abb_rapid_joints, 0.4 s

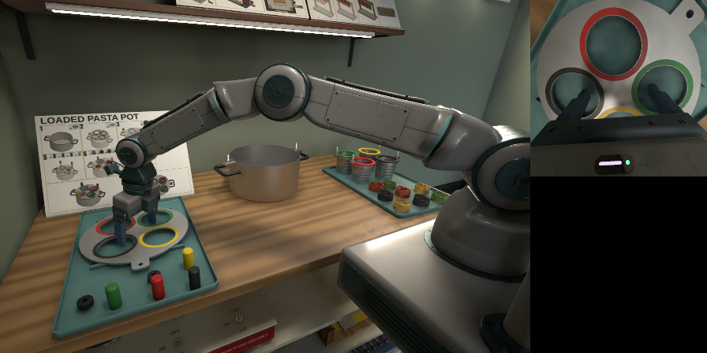R joints -43 71 12 49 -16 51 10, 553 548 900, 13 13 -98, 70 -71 0, 98. Torso joints 615. Base. Camera -141 531 1308, 83 -42 -38, -44 -90 2
MoveAbsJ [-43.3,71.0,12.4,48.6,-15.6,50.9,10.4], vmax, fine, tool0;
g_MoveTo 98.1;
Set_torso [615.0];
Set_base [0.0,0.0,0.0];

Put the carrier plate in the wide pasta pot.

MoveAbsJ [-43.4,71.0,12.4,48.7,-15.6,50.8,10.4], vmax, fine, tool0;
g_MoveTo 58.1;
Set_base [-0.1,0.0,0.0];
